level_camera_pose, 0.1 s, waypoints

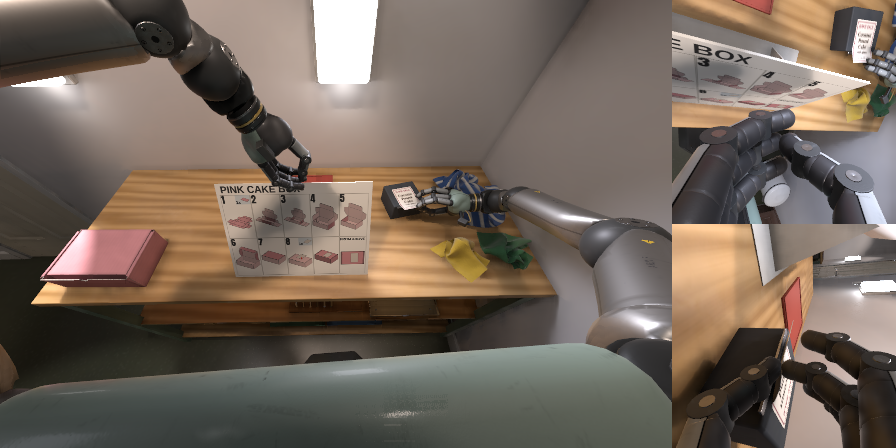R 293 591 506, -95 26 15, -26 -97 4, 0, tips 0 -11 145, 23 23 146, 0 5 142, -23 23 146. L -81 338 372, 40 91 8, 90 -41 17, 0, tips 0 4 144, 23 -1 145, 0 -9 147, -23 -3 145. Base. Head -4 54. Camera 1502, 0 81 59, 100 0 0
R573648376405526515474403504000t500500500i500500500m500500500r500500500 L480585343540591508590459517000t500500500i500500500m500500500r500500500 B500500500 E500500

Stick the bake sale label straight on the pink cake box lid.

R573642377405527515474404503000t500503499m500495497r500499500 L480584343540591508589459518000t500494497i500499500m500507497r500499500 E504499
